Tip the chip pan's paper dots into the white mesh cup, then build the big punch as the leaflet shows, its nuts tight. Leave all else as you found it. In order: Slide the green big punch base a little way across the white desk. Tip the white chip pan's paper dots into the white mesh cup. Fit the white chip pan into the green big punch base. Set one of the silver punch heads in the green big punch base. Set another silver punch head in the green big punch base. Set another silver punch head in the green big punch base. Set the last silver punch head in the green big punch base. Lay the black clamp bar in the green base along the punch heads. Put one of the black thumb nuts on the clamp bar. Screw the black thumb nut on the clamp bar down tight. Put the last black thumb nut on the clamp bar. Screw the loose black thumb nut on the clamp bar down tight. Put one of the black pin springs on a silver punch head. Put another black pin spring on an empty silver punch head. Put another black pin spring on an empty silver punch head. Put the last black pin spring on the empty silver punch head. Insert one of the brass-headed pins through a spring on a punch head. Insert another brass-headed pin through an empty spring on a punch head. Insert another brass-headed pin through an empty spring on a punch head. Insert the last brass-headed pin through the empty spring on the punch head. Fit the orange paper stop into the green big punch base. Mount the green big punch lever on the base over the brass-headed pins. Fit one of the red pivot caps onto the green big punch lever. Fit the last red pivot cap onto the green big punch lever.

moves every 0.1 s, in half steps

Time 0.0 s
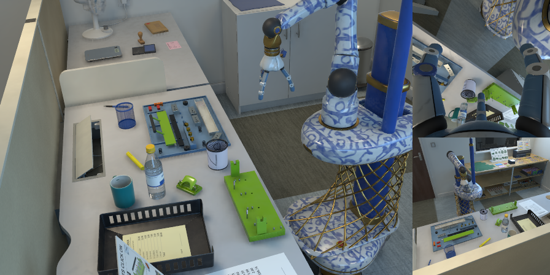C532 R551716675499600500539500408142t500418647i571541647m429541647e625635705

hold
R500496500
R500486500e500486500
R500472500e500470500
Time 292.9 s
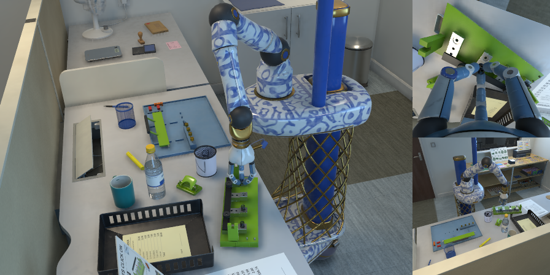C532 R515750570500600501498501400009t500487646i511506647m488506647e506625620

R505534486497494500500
R501516494e494514492
hold
hold
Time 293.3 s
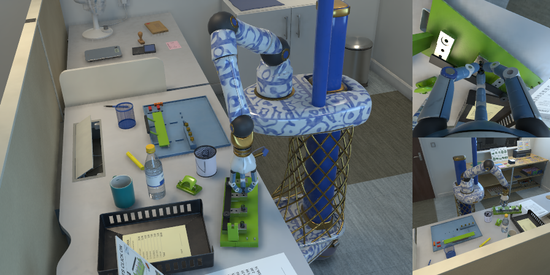C532 R516755568500600500500500400009t500487646i511506647m488506647e505629617

hold
hold
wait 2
R501502502495500511500
R504504502490500520500
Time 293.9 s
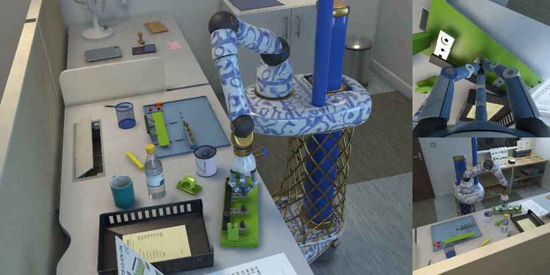C532 R516756568497600499500499400009t500487646i511506647m488506647e507628616

R508504504488500524500
R506504505488500521500
R504504502492500513500
R500506500
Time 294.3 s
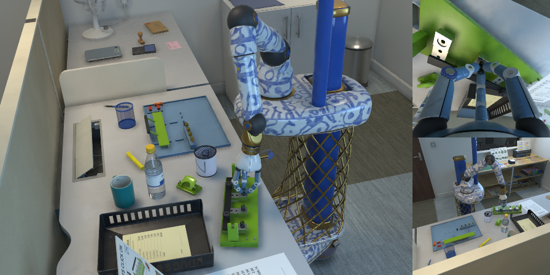C532 R517757568484598491501491400009t500487646i511506647m488506647e521623611

R500506500
hold
R503502500
R502502503
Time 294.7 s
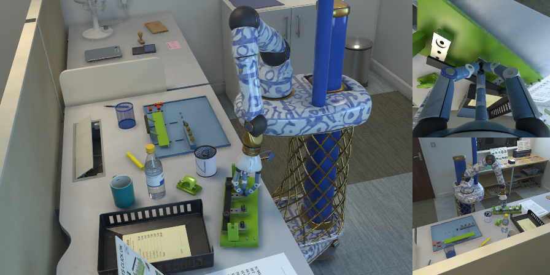C532 R517758568483598491501491400009t500487646i511506647m488506647e522623610

R502502503502500496500
R501502502504500492500
R496502498509500486500
R493502498514500478500
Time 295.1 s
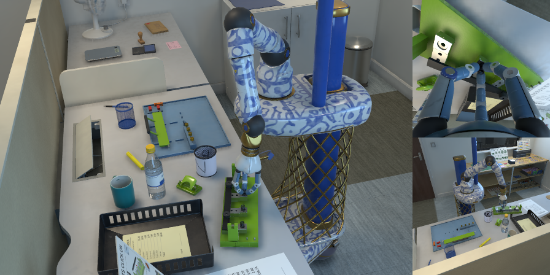C532 R517758569487599493501493400009t500487646i511506647m488506647e516625612

R492502496512500479500
R495502496507500485500
R499502498502500493500m507496496
hold
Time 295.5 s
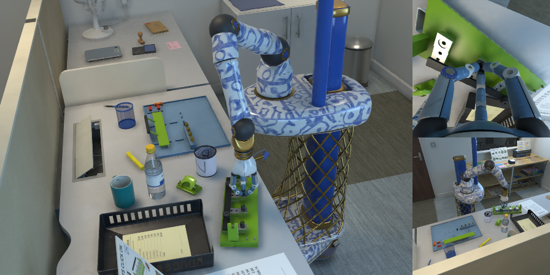C532 R516758568499600500500500400009t500487646i511506647m488506647e506631615

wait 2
Rt500502499i498499499m504498498
Rt500501500i499500500m500500501
Rt500499500i501501500m499500500
Rt500498500i502501500m499501500
Rt500497500i502501500m498501499
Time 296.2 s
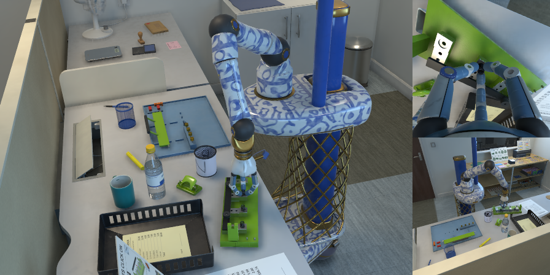C532 R516759568499600500500500400013t500485646i512507647m487507647e506631615

Rt500497500i503502500
Rt500494500i506504500m495503500
hold
Rm497503500
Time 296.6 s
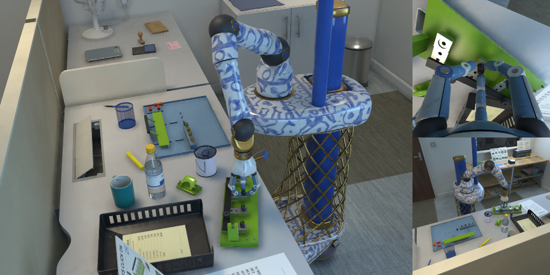C532 R516759568499600500500500400024t500480646i517510647m483509647e506631615

hold
R500496500m499501500
R500490500
R500482500
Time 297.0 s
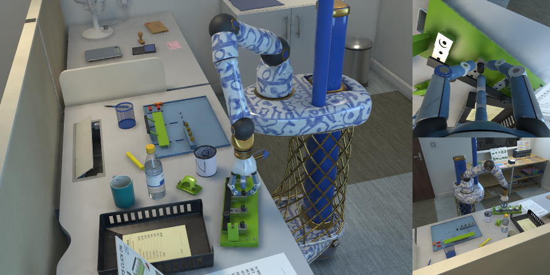C532 R516757568499600500500500400026t500479646i518511647m482510647e506630616

R500474500
R498476501
hold
hold
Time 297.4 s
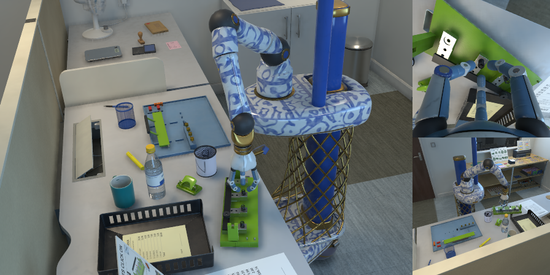C532 R516754568499600500500500400026t500479646i518511647m482511647e506627618

R502500499
hold
hold
R497486510500502500500i499499500
R491472521500508500500t500503499i495497498m505497498
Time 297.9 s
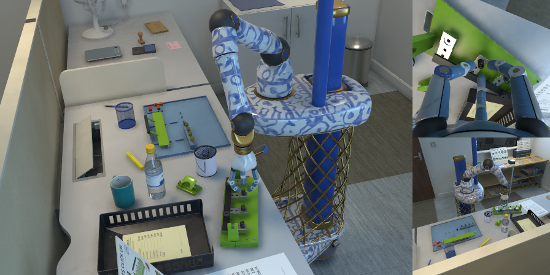C532 R516753568499600500500500400026t500479646i518511647m482511647e506627619

R482454540500516500500t500502500i498498500m502499500
R475448558500522500500i497498499m502499499
R466460579500530500500t500503499i496497498m504498498
R461478595502538499500t500500501i499500500m500500501
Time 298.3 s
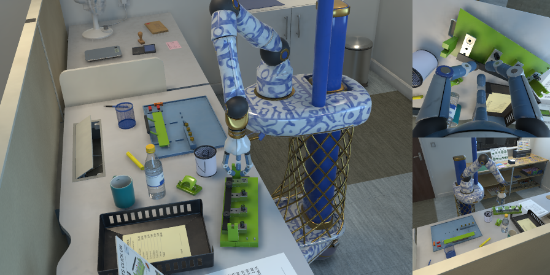C532 R511743580499600500484500401019t500482646i514508646m485509645e507616630

R456490606502542499500t500503499i496498499m503498499
R453496609502544499500t500500501i502502502m499501502e496470565
R454500610502544499500i502501501
R452500611502544499500
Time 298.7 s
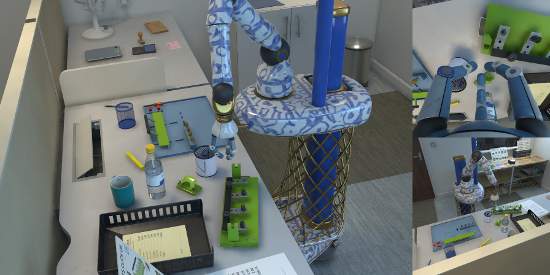C532 R501742603500600500454500411017t500483647i514508646m485509646e507609644

R454500610500544500500
R454500610501542502500
R454500610503542500500
R455498607502542499500
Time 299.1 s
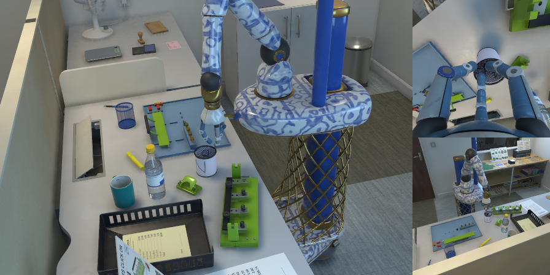C532 R491742627500600500429500430019t500482647i515509647m485509647e507605656

R452498611500544500500
R454498610501544502500
R455500607503544500500
R453500609503544500500e495506571
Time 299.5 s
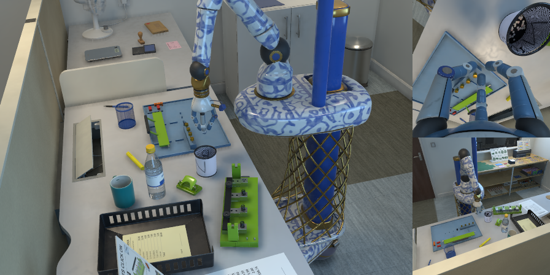C532 R481742650500600500410500457019t500482647i515509647m485509647e506605670

R454500610500542500500e497508571
R452498611500542500500e500508564
R453498609503544500500e499512560
R455500607503544500500e500514557
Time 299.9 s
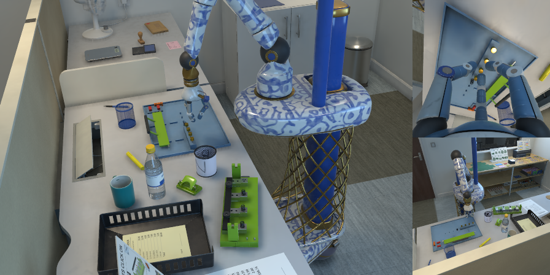C532 R471742674500600500401500488019t500482647i515509647m485509647e506607686

R455502607501542502500
R457508603501540502500
R462522584501534502500
R469540567501526502500
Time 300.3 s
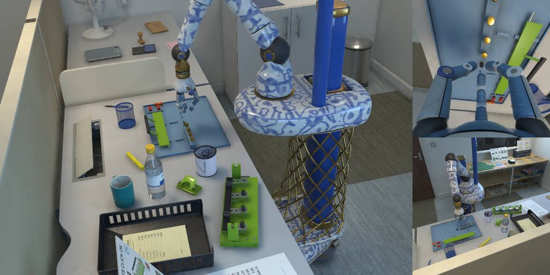C532 R462744695500600500401500517019t500482647i515509647m485509647e504612697

R478554548501518502500
R486560535501514502500
R493548520503508500500
R495532511503504500500
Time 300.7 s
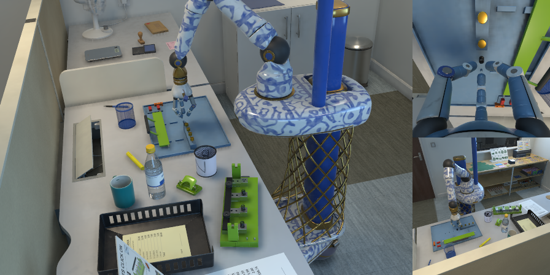C532 R458756704500600500404500527019t500482647i515509647m485509647e497621702

R496514505501502502500
hold
hold
R502500499
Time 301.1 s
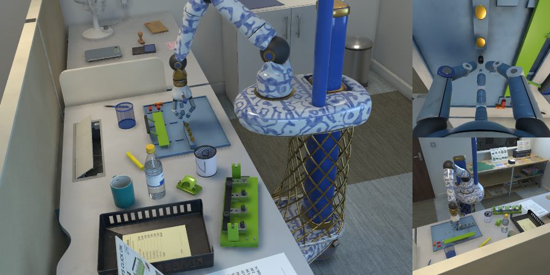C532 R458758704500600500404500528019t500482647i515509647m485509647e496622702

hold
hold
R500512500
R500526500
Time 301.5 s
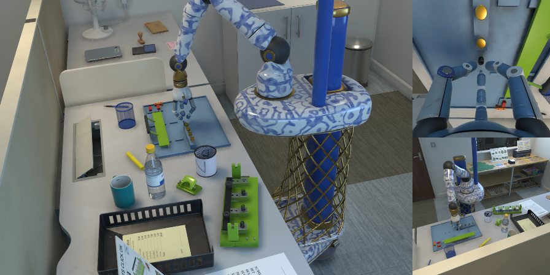C532 R458760704500600500404500528019t500482647i515509647m485509647e495623702

R500538500
R502542499
R502536499500500500500
R500524500
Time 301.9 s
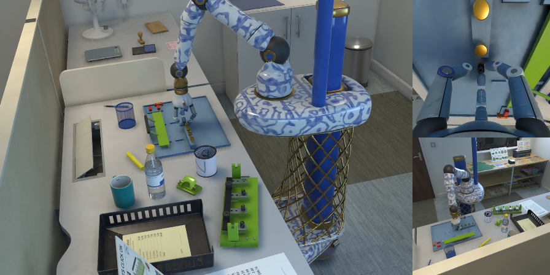C532 R458767704500600500404500528019t500482647i515509647m485509647e490629702

hold
R500502500
hold
hold
Rt500505500i496498500m505497500
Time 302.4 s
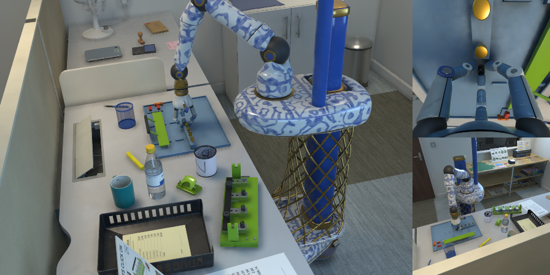C532 R458768704500600500404500528019t500482647i515509647m485509647e489630702

hold
Rt500506500i496498500m505497500
Rt500506500i496497500m501499499
Rt500501500i496497500
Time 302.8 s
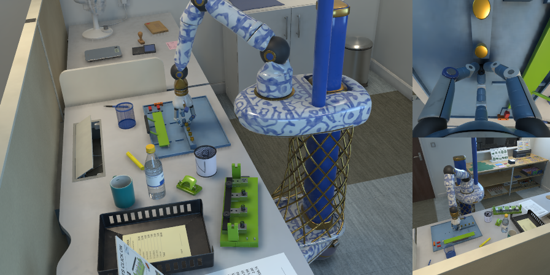C532 R458768704500600500404500528011t500488647i511507647m487508648e490630702

Rt500503498i498499498m506496497
Rt500505497i495497497m509494496
Rt500505498i496498498m508495497
Rt500504498i496498498m507496497
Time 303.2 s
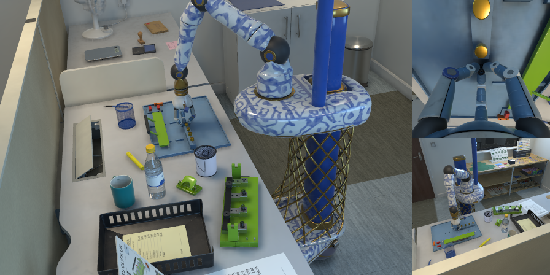C532 R458768704500600500404500528009t500488647i511506647m488507647e490630702

hold
hold
hold
hold
hold
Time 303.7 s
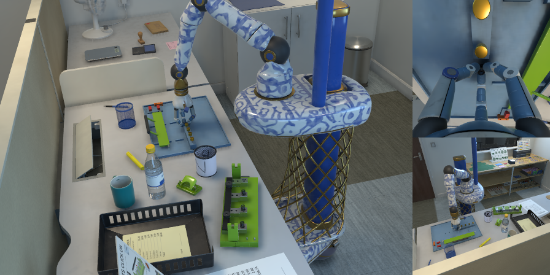C532 R458768704500600500404500528009t500488647i511506647m487507648e489630702

R500488500
R500476500
R500466500
R500464500
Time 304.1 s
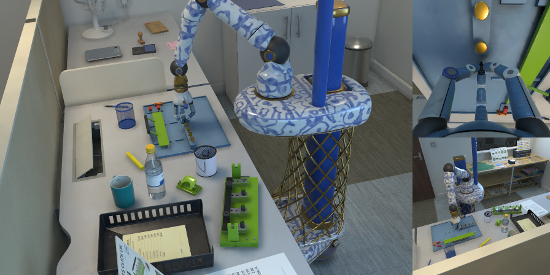C532 R458763704500600500404500528009t500488647i511506647m488507648e492627702

R500474500
hold
hold
hold
R500482500
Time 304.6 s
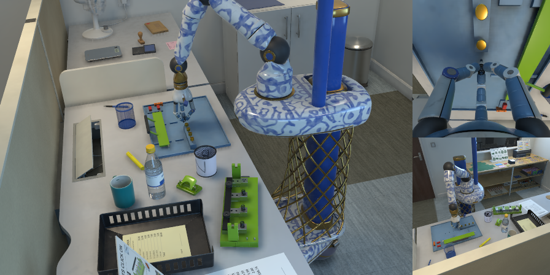C532 R458761704500600500404500528009t500488647i511506647m488507648e494625702

R500460500
R500430497
R506414491499498498500e555444494
R516422468499488498500i495497497e551446485
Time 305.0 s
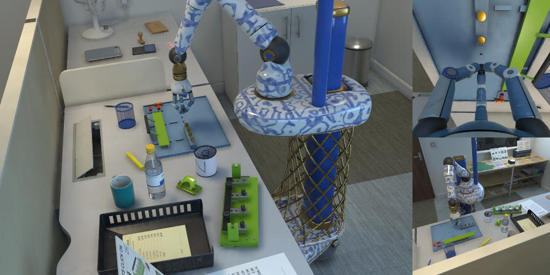C532 R459748703500600500404500528009t500488647i511506647m488507648e502616700

R530446443500480500500m507496497e540454471
R542472418500472500500t500505498i494496497m508496497
R550492399499466498500i494497497m508496496
R551500393499462498500
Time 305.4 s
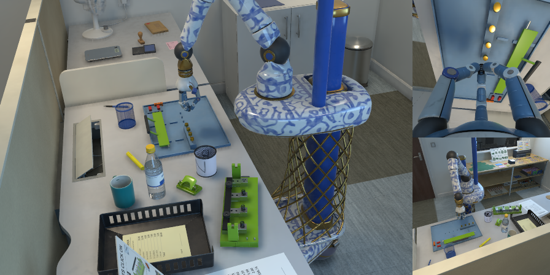C532 R467740687499600500400499509009t500488647i511506646m488507648e508607692

R550500389499462498500t500504498i495497497m507496496
R546500390499462498500m506496497
R544500387499462498500
R539500387499462498500t500505498i494497497
